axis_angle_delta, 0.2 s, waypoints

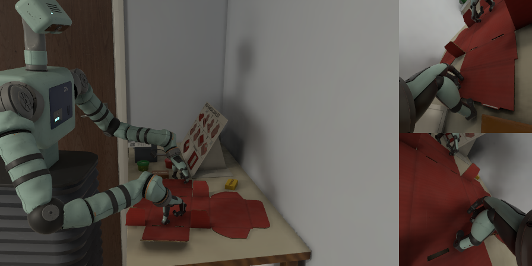R 466 -89 3, 7 6 -100, 72 69 10, 29, tips 11 11 91, 13 69 92, 5 36 63. L 471 216 1, 7 -7 -99, -69 72 -10, 31, tips 9 -10 91, 13 -69 92, 5 -37 63. Base. Camera 529 -1098 610, 1 96 -28, 100 0 3

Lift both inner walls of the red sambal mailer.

right position: 0.1 0.0 -0.4; rotation: 0.99 -0.15 -0.03 0.3; gripper: 3.0; thumb: 0.2 0.0 0.1; middle: 0.0 0.0 0.0
left position: 0.1 -1.6 1.8; rotation: -0.77 -0.39 0.51 0.2; gripper: 3.0; thumb: 0.4 0.0 0.0; index: 0.0 0.0 0.0; middle: 0.0 0.0 0.0
base: 0.0 0.0 0.0
